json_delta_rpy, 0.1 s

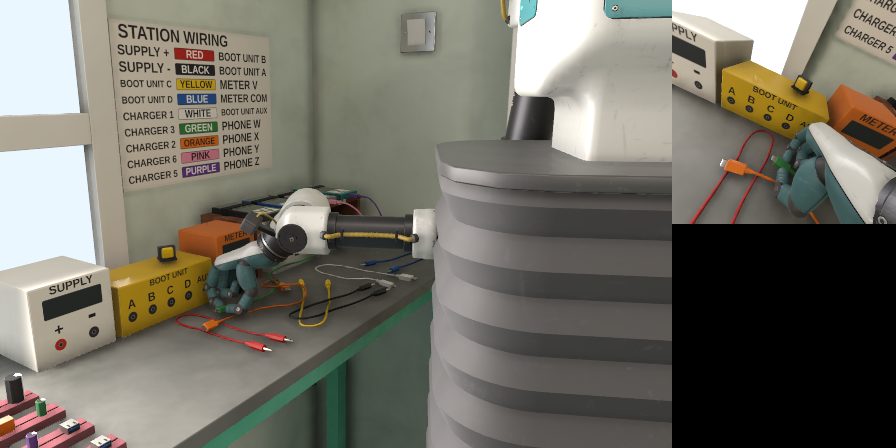R 484 -260 3, 21 20 -96, 89 -44 10, 1, tips 18 34 106, 19 57 107, 7 44 68, -10 40 60, -21 39 55. Base. Camera 169 580 361, 14 -96 -23, -99 -15 0

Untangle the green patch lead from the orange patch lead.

{"arm": {"position": {"x": -0.1, "y": 0.2, "z": 7.1}, "grip": 0.00, "thumb": {"thumb_x": -0.8, "thumb_y": -2.9, "thumb_z": 1.1}, "index": {"index_x": 0.0, "index_y": 2.1, "index_z": 0.7}, "middle": {"middle_x": 0.0, "middle_y": 0.0, "middle_z": -1.9}}}
